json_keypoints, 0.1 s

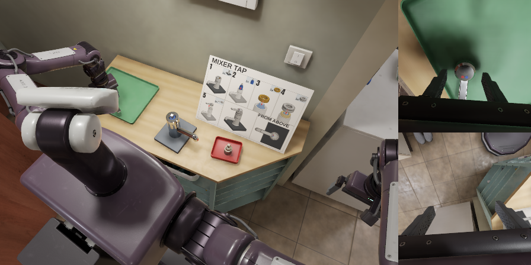R 379 -482 326, 0 0 -100, 0 100 0, 110. L 394 520 48, 0 0 -100, 94 -34 0, 63. Base. Camera 12 -248 1052, 39 28 -88, 55 -84 -2
{"right": {"points": [378.7, -482.6, 446.4, 378.5, -547.5, 326.4, 378.5, -417.5, 326.5]}, "left": {"points": [394.2, 519.1, 168.4, 432.8, 505.3, 48.3, 355.1, 533.7, 48.5]}, "base": [0.0, 0.0, 0.000]}

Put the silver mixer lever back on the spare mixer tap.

{"right": {"points": [378.9, -482.4, 446.4, 378.7, -547.3, 326.4, 378.8, -417.3, 326.5]}, "left": {"points": [394.8, 518.5, 145.8, 433.6, 504.8, 25.7, 356.0, 533.2, 25.8]}}
